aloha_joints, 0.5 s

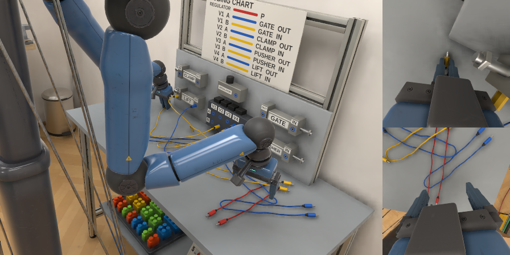R joints 27 -9 124 15 -100 -43, 401 -319 130, 32 12 -94, 35 -94 0, 94. L joints 23 33 46 4 -59 -10, 645 443 16, 34 9 -94, 25 -97 0, 12. Torso joints 763. Base. Camera -240 -741 702, 59 65 -48, 77 -64 8
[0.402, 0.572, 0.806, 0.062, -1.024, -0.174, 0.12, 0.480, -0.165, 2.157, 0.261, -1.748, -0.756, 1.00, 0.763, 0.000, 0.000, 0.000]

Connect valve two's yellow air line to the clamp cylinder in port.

[0.412, 0.464, 1.129, 0.083, -1.244, -0.238, 0.00, 0.481, -0.166, 2.159, 0.262, -1.748, -0.757, 1.00, 0.763, 0.000, 0.000, 0.000]
